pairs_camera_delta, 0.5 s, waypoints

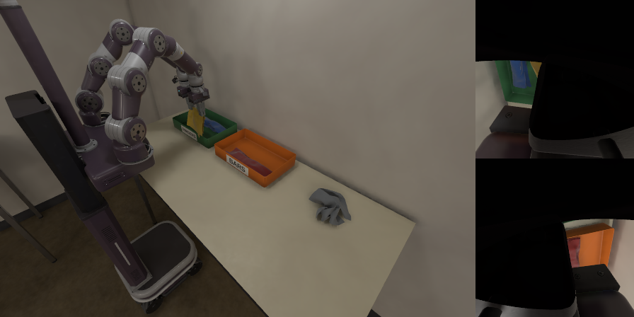R -187 -237 1175, 6 76 64, 75 -46 48, 3. L -255 -284 1236, 7 76 64, -75 46 -47, 3. Base. Camera 760, -3 -78 -62

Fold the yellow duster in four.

R: position x=+1 y=+0 z=+0 rotation rx=+0.1 ry=+0.0 rz=+0.1 grip=+3 | L: position x=+0 y=+0 z=-1 rotation rx=+0.1 ry=+0.0 rz=+0.1 grip=-3 | base forward=+25 left=+63 turn_left=-1.4
